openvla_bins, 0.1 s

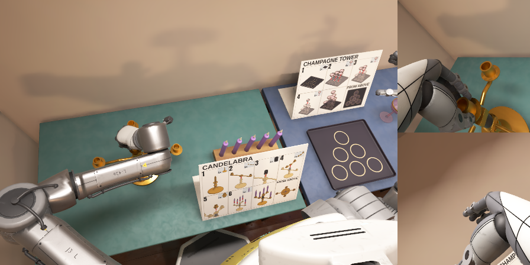R 556 -171 764, -87 -41 27, 46 -88 14, 104, tips 9 -10 133, 25 112 135, 7 113 135, -11 113 131. L -226 44 931, -7 45 89, 89 43 -15, 23, tips 15 -31 134, 26 -69 135, 7 -72 135, -11 -43 71. Base. Camera 1123, 7 -45 -89

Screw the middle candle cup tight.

128 128 128 128 128 128 255 128 128 128 128 128 128 128 128 128 128 128 128 128 128 128 125 146 163 15 128 127 128 128 128 128 128 128 128 128 128 128 128 128 128
